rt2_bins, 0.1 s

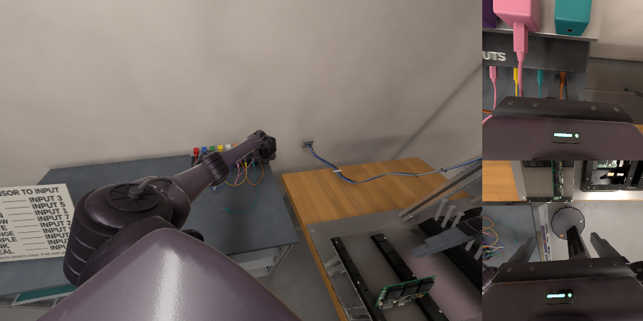R 295 -131 1300, 0 0 -100, -56 -83 0, 110. L 678 407 860, 24 29 -93, 78 -63 0, 11. Base. Head 42 45. Camera 117 56 1535, 52 47 -71, 67 -74 0

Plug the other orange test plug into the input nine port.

0 128 128 128 128 128 128 0 128 128 128 128 128 128 255 128 128 128 128 128
